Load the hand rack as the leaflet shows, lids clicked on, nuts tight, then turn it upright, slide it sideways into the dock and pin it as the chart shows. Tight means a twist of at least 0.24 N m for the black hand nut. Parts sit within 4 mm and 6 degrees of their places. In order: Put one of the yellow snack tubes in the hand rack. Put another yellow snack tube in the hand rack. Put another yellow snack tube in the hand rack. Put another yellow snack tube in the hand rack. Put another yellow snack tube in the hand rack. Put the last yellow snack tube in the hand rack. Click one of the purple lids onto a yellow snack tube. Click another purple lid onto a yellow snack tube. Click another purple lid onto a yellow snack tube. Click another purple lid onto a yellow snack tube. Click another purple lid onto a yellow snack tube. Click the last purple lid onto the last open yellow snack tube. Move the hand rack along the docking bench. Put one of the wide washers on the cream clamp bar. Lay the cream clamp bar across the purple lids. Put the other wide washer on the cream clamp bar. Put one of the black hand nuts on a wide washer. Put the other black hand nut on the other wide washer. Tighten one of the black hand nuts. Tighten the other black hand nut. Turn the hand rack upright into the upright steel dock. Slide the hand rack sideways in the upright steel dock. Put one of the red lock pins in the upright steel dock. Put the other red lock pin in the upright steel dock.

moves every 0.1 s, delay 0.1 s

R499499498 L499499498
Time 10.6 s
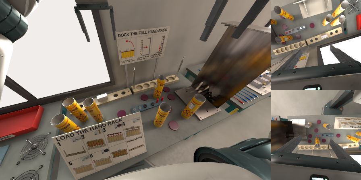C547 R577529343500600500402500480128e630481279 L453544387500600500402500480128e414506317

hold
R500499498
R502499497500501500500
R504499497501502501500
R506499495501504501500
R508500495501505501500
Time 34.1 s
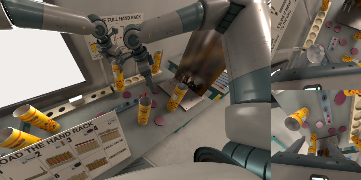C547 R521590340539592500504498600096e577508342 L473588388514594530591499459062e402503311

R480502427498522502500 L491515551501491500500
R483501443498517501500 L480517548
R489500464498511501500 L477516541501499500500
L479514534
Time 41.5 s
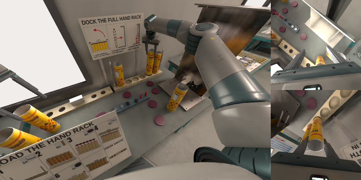C547 R536595449517593533411501545062e567532352 L388584301534594493475501403096e333538232

L453518437499521501500
L460515446499517501500
L470512457498513501500
L482507474498508501500
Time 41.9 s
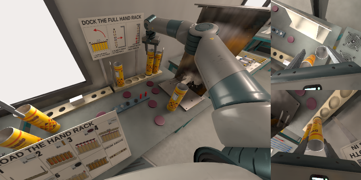C547 R536595449517593533411501545062e567532352 L373590282531594486454502411096e332547214

L492504487
hold
hold
hold
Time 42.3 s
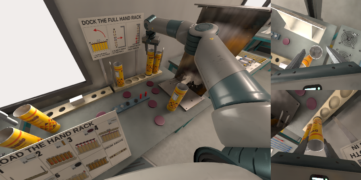C547 R536595449517593533411501545062e567532352 L370592278530594483449500414096e333550208

hold
hold
hold
R502499498
R503499498
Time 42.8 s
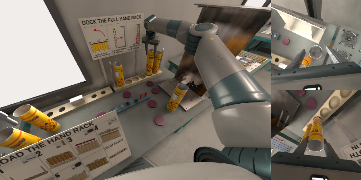C547 R536595449517593533411501545062e567532352 L370592277530594482449500414096e333550209

hold
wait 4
R501499499
hold
hold
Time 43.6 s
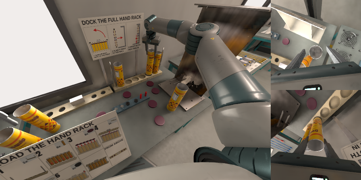C547 R536595449517593533411501545062e567532352 L370592277530594482449500414096e333550209

hold
R501509499 L502508500501501500500
R501518499501500501500 L503517501
R501526499 L503529501
R501526499 L503534501
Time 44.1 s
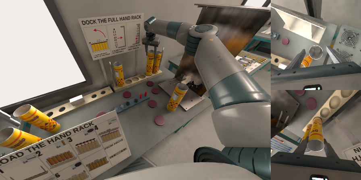C547 R536598449517593533411500545062e567534352 L370595278529594483449500414096e333550208

R501519499 L502535500
L501530499
L501519499
R501500498 L501509499
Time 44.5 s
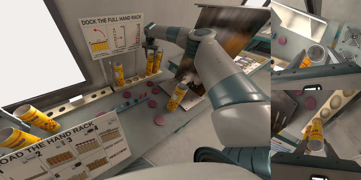C547 R536604449517593534411500545062e569537353 L370607278530594482449500414096e333552207

hold
hold
hold
L501499499500500500460
L501499499500500500460
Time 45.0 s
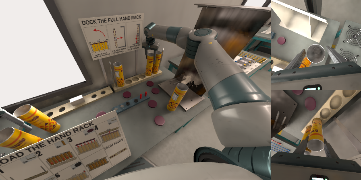C547 R536604449517593534411500545062e569537353 L370608278529594483449500414096e333552207

L501499499500500500467
hold
hold
hold
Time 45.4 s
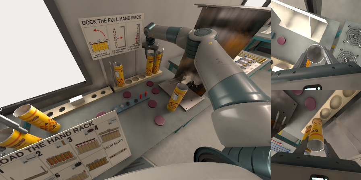C547 R536604449517593534411500545062e569537353 L370608278530594483449500414063e333552207

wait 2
R501500499500500500520 L501484499
R501498498 L502469500
R499488495 L504451502
R497474490 L508443505500499500500
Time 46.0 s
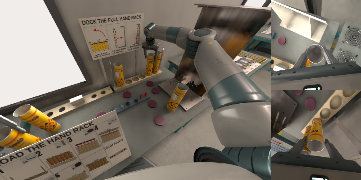C547 R536605449517593534411500545082e569537353 L370604278530594483449501414063e333552207

R495457483e503472496 L522449518500492500500
R495446477500501500500 L538462533499485500500e498476540
R502443465499505500500 L553478547499479500500e498471549
R511447455499510500500 L561489555500476500500e501469555
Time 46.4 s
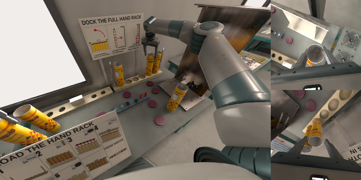C547 R534594445517592534411500545082e571530351 L376588283530594485455500411063e332547214

R522454445499514501500 L564496559501475499500e504472557
R528461437499516501514 L566499559501474499500e507473559
R531472431499517501500 L566499560501474499500e511473563
R532484427499517500500 L565499560501474499500e515474565
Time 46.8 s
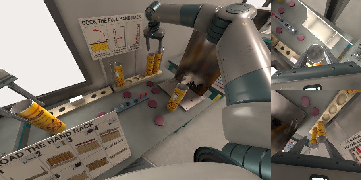C547 R538578429521592532417499556093e584517345 L395586301533594493480499402063e333537233

R533497425499519500500 L565500561501475499500e520473568
R534506425499521500500 L565500561501475499500e525474569
R534512425498521500500 L565500561501474499500e530473569
R534517426498520500500 L565500560502474499500e536475569
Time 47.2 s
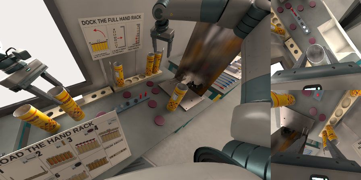C547 R548575405526592528430498571096e600512337 L416586321534594502509499400063e339528254

R533520426498519500500 L564500560502474500500e541475568
R532521426498519500500 L564500560502475500500e547477568
R531521425498519500500 L563500561501475500500e552476566
R531522426498519500500 L563500561501474499500e557478563
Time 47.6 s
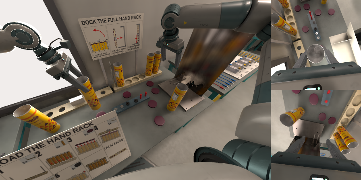C547 R558580382532592521447499585096e613513329 L436586341531594512537500407063e352519276

R530521427499518500500 L563500561501474499500e562479560
R529521430499517500500 L562500560502474499500
R524517441499515500500 L562499560502475500500
R519513454498512500500 L562499560502475500500
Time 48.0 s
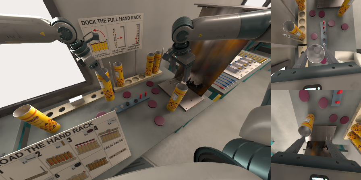C547 R568587359535593515465499594096e624516321 L457586360527594520562499421063e371512296

R511508472 L561500560502475500500
L561500560502474500500e584495542
L559501561502474500500e587500537
R499499497 L554502561502475500500e587507533
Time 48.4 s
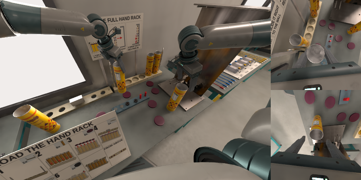C547 R572591347536593510475500597096e629519318 L479586382519594528583500445063e403508314

L538506561502479499500e574518529
L519510560502485499500
L497515557
L482518553
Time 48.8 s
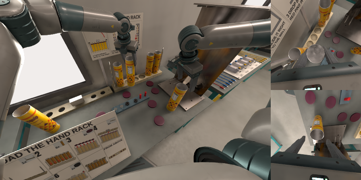C547 R572591347536593509475500597096e628519318 L492588402512594531594500465063e423514322

L476517546501499500500
L477515538
L484510524
hold
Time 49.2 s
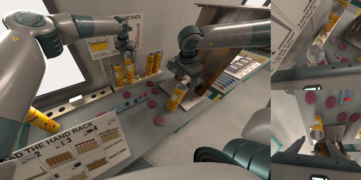C547 R572591347536593509475500597096e629519318 L487593416512594532594499466063e428522325

hold
hold
hold
hold
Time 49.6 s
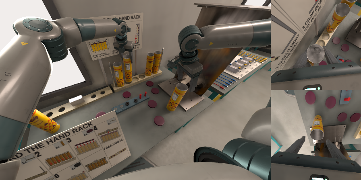C547 R572591347536593509475500597096e629519318 L484595419512594532594500466063e428525326

hold
R499499499
R497499499 L498499498
hold
hold
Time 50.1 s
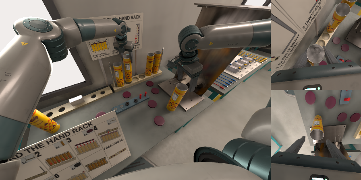C547 R572591347536593509475500597096e629519318 L484595419512594532594500466063e428525326

hold
hold
L499498498
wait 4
R499509499 L498506499
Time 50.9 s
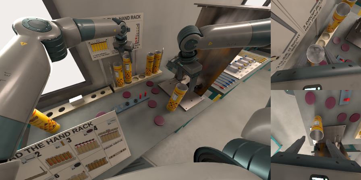C547 R572591347536593509475500597096e629519318 L484595419512594532594500466063e428525326

R499519499e498507505 L497513500
R500530499e498512507 L497520500
R500535499501500500500e499514507 L498522500
R500534499 L498521499
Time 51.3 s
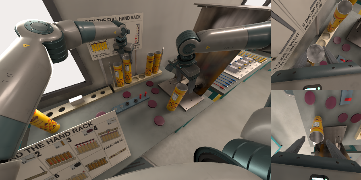C547 R572596347536593509475500597096e628521319 L483598419512594532594500466063e428527327

R500530499 L500519499
R500519499 L500513499
hold
hold
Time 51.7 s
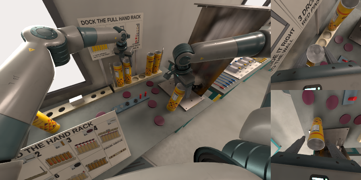C547 R572607347536593510475500597096e628526321 L483605419511594532594500466063e428530327

hold
hold
R499499499500500500460
hold
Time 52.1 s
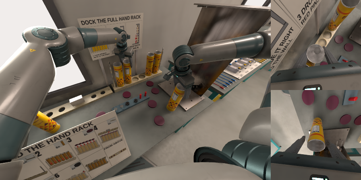C547 R572607347536593510475500597096e628526321 L483605419511594532594500466063e428530328

R499499499
hold
hold
hold
R499485499 L500500499501499499519
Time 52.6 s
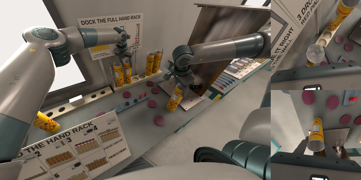C547 R572607347536593510475500597063e628526322 L483605419511594532594500466063e428530328

R499470499500500500490 L499498498
R498453501 L498487494
R495445505500499499500e494474495 L495471489500500500500
R486449520500493499500e485473503 L493452483
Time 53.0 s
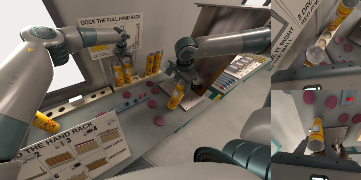C547 R572598347536593510475500597062e629523319 L483604418511594532594500467082e427530327

R475460538500486499500e475477513 L492440480
R465476556500480500500e466486523 L490431481
R459489566501477500500e460493529 L486430482501500499500
R456497571501475500500e459498531 L472445473501499499500
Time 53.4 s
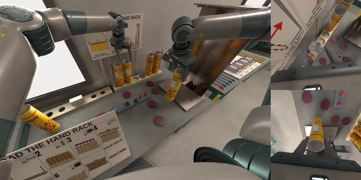C547 R564586360534593514461501592062e622515322 L481585414511594533594500467082e422518324

R455500573502474500500e458501530 L457464459501499499514
R454500573502473500500e458504529 L444485448501499500500
R453500572502473500500e457505527 L437497444501499500500
R453499572502474500500 L437505443501499499500e427488458
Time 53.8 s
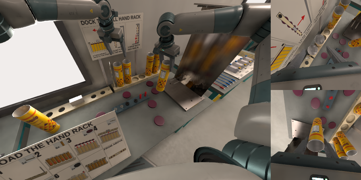C547 R550586384529593523436501577062e609514332 L467573401511593535595500468096e406506315

R454500573502474500500 L437509443
R456502572501474501500 L438511443500499499500
R457504570502476501500 L437512442500499500500
R461508563502482500500 L438512443500499500500
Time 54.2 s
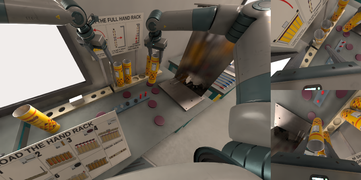C547 R536586408521593530417501555062e595516340 L447576384512592537595500469096e383503300

R465511557502490500500 L438512443500499500500e441511446
R469514551 L437512443500499500500e443514442
R472516548 L437512443501499500500e446518438
R476517542 L438512443e448524435
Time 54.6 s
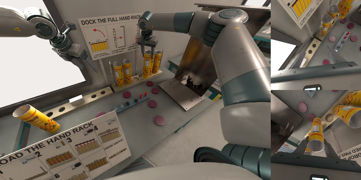C547 R525590427517593532411501545062e579522347 L427580366512592538595500470096e362505282

R481515535 L438512443500499500500e452529433
R488509523 L439512443500499499500e456534430
L439511443e460538426
R500501503 L439511443500499500500e465543424
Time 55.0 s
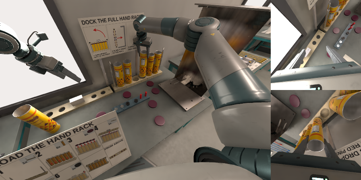C547 R518594438517593533411500545062e564528351 L407583348512591540596500471096e346514259

L439511443500499500500e471548423
L439512444501499500500e478553423
L439512444
L440512445501499500500
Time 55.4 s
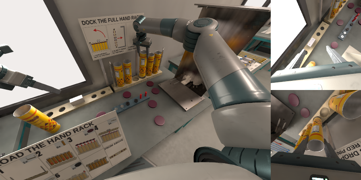C547 R518595439517593534411500545062e563529351 L386587330513590541596500472096e335529233

L442511447
L451509455
L462507464
L478504478499499501500
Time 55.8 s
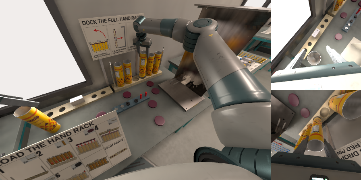C547 R518595439517593534411500545062e563529352 L368591314513589543596499472096e333550209

L489502489
hold
hold
hold
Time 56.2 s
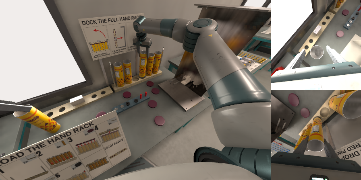C547 R518595439517593534411500545062e563529352 L364592310512590542596500473096e334555203

hold
hold
L502499499
R503499499 L503499499
hold
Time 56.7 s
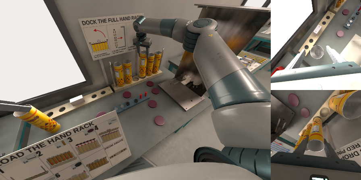C547 R518595439517593534411500545062e563529352 L364592310512590542596500473096e334555204

L503498499
hold
hold
hold
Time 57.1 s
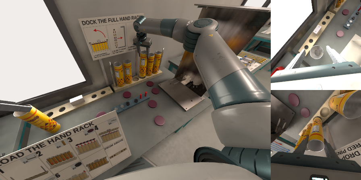C547 R519595439517593534411500545062e564529352 L364592310512590542596500473096e334555204

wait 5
R501509499500499500500 L502508501
R501519499 L503518503
R501528499 L503530503
R501528499 L502535502501500500500
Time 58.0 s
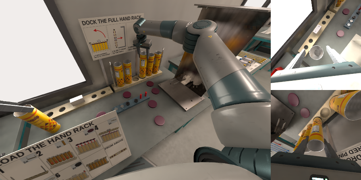C547 R519600439517593534410500544062e564531352 L365597311512590542596500473096e334556204

R501520498 L501535500
R501510498 L501530499
L501519499
hold
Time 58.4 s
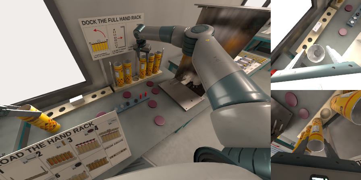C547 R519605439517593534410500544062e564534352 L365606312512590542596500473096e334557202

hold
hold
hold
L501499499500500500460
hold
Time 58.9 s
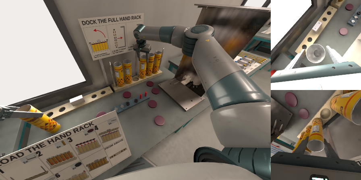C547 R519605439517593534410500544062e564534353 L365608312512590543596500473096e334558201

hold
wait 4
L501499499500500500490
hold
hold
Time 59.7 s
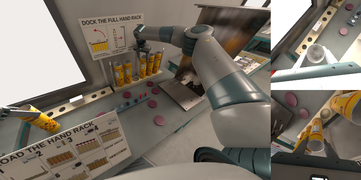C547 R519605439517593534410500544062e564534353 L365608312512590543596500473062e334558201

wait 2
R501499499500500500520 L502485499
R501497498 L502470499
R499487494 L503452501
R497473489 L507445503
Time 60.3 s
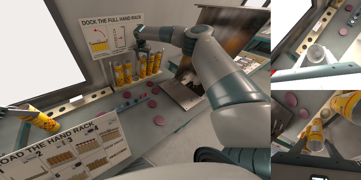C547 R519605439517593534410500544082e564534352 L365603312512590543596500473062e334556202

R494456482 L522449513500501500500
R491448473500501501500 L538460524
R490457456500509500500 L554476535500502500500
R490473439500519500500 L564488541500503500500e501446565
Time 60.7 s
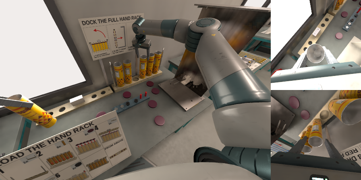C547 R516594434517593534410500544082e566527351 L370589315512590542596500473062e333550209

R490489425500526500500e502476493 L569495544
R492499419500529500520e501481494 L570498544501503500500
R497510417500530500500e502486495 L571499544501503500500
R504522419499531499500 L571500544
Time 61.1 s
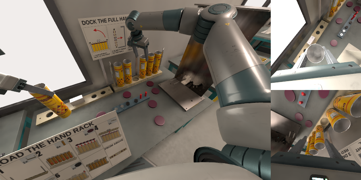C547 R512587413524592530423499564087e569518348 L391586329513590541596500470062e334532231

R512535424499533499500 L571499545501503499500
R520546431499535499500 L571499546501503499500
R526555438499536499500 L571499546501503499500e541472578
R529560444499535500500 L571499546501503500500e546474576
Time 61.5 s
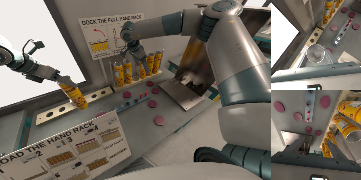C547 R515598386535592519455499589102e572519348 L416586345514590541594500467062e346516263

R531563449499533500500 L571499545501503500500e551478573
R533564453499532500500 L571499545501503500500e553484569
R533564455499531499500 L571499545e556489566
R532564456499530499500 L570499545501502499500e559493562
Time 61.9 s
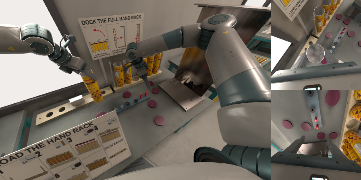C547 R523616371539592506487499599102e576527349 L436586358515590540593500465062e359510281

R529563460499527499500 L570499546501503499500e561497558
R525561465499524500500 L570499546e563501554
R518553475500517500500 L569499546501503500500e565504550
R510543485 L569499546e566507546
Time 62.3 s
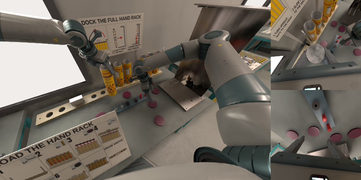C547 R534640357540591491521500598102e583543350 L461586375517590539592499462062e384508304

R505527493 L569498546502503500500e568510542
R501513497 L568499545e569514539
L568498545502503500500e571517535
L567499545e573521532
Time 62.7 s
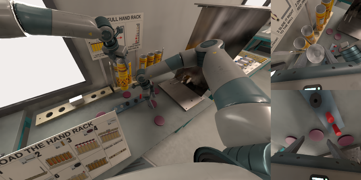C547 R535649354539591489527500596102e583547350 L481586388518590539591500459062e400509314

L566499548501503499500e576525528
L560501550501503499500
L542506552
L520510553
